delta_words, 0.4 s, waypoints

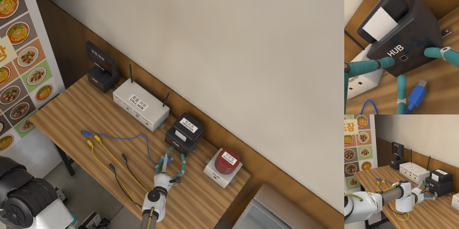R 131 1290 567, 25 22 94, 20 94 -27, 47, tips 0 -20 200, 44 24 202, -17 10 199. Base. Camera 1335, 9 86 51, 99 -10 0

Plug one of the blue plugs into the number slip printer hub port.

R left 14 near 10 tipnear 4 cw 13 close 15t500500500i480489498m500501500 B500500500
